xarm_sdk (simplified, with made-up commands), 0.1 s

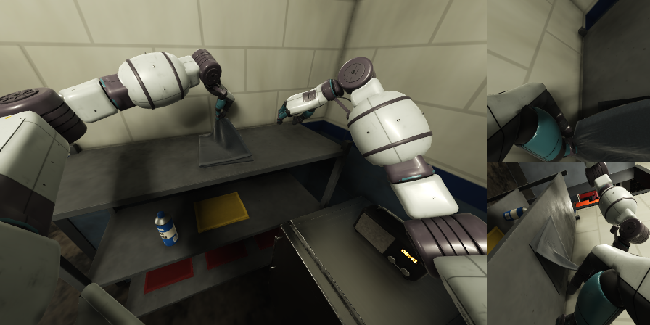R 774 146 1345, 56 40 -73, -51 85 8, 23, tips 21 28 153, 22 88 155, 9 54 93. L 778 470 1322, 9 40 -91, -98 20 -1, 0, tips 22 -47 154, 25 -68 156, 9 -56 79. Head 25 33. Camera 120 37 1561, 76 35 -54, 42 -91 0
right.set_servo_cartesian([773.9, 145.6, 1345.2, 174.1, 42.9, -153.0])
right.set_gripper_position(161)
right.move_thumb(21.4, 28.0, 153.3)
right.move_index(22.2, 87.7, 154.7)
right.move_middle(8.9, 54.2, 92.7)
left.set_servo_cartesian([777.7, 470.1, 1321.9, -179.3, 24.2, -101.5])
left.set_gripper_position(0)
left.move_thumb(21.5, -46.9, 154.4)
left.move_index(24.6, -68.1, 156.0)
left.move_middle(8.7, -55.6, 78.6)
head.move(25.0, 33.0)

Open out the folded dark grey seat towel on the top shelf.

right.set_servo_cartesian([773.7, 146.0, 1345.4, 174.1, 42.9, -153.0])
right.set_gripper_position(160)
right.move_thumb(21.6, 28.2, 153.5)
right.move_index(22.3, 87.1, 155.3)
right.move_middle(8.8, 54.2, 92.8)
left.set_servo_cartesian([745.3, 505.2, 1342.4, -183.3, 20.0, -103.5])
left.set_gripper_position(2)
left.move_thumb(25.1, -79.6, 140.5)
left.move_index(30.4, -36.2, 142.0)
left.move_middle(8.7, -55.0, 78.6)
